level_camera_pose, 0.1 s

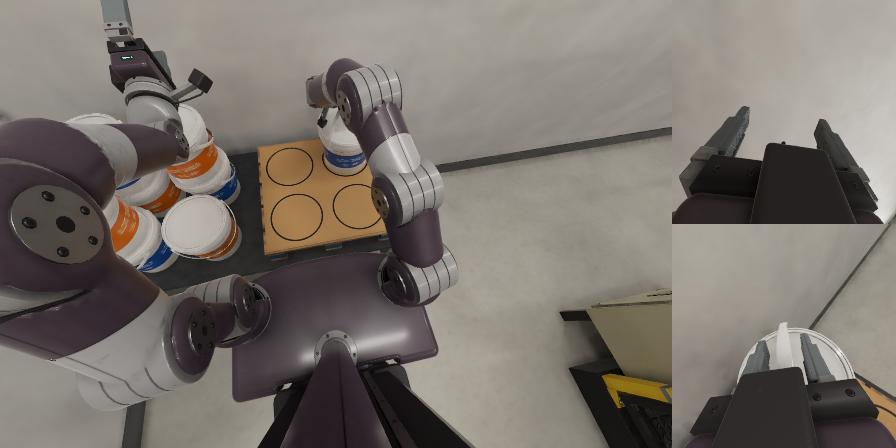R 57 524 697, 46 57 68, 83 0 -56, 46. L -346 225 468, -28 -25 93, 14 -97 -22, 94. Base. Camera 900, 0 92 40, 100 0 0
R514631424546557568583500444046 L413556367472475593514403478094 B500500500

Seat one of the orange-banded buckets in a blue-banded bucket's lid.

R516631423
